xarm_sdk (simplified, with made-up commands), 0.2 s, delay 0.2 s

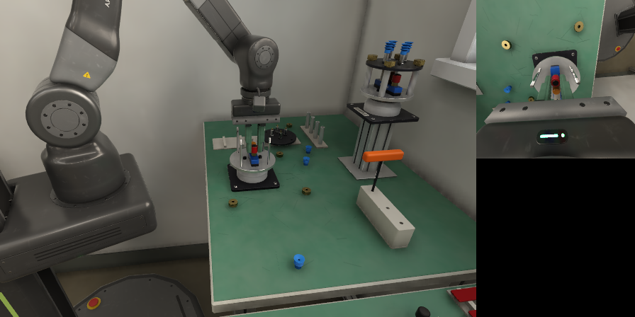R 442 -83 928, 0 -1 -100, -93 36 0, 16. Base. Camera 119 -612 1259, 40 76 -51, 88 -47 -1
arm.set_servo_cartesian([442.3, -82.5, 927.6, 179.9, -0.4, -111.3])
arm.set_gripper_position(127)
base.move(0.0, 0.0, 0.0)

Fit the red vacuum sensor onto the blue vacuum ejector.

arm.set_servo_cartesian([443.0, -82.7, 924.3, 179.9, -0.4, -111.3])
arm.set_gripper_position(3)
